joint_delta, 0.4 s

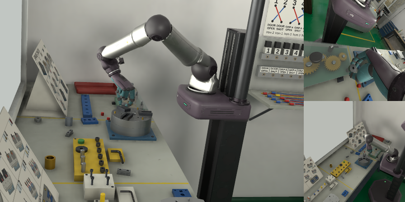R joints -27 60 -63 101 -130 -96 -16, 392 -63 69, 0 0 -100, -76 65 0, 20, tips 14 28 124, 24 64 126, 5 63 125, -10 42 56, -22 42 51. Torso joints 705. Base. Camera 741 1627 631, -26 -92 -30, -97 23 11

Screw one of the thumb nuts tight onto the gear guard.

R541490481554631492671485t506528489i497485495m500486494r500501500l500500500 B500500500
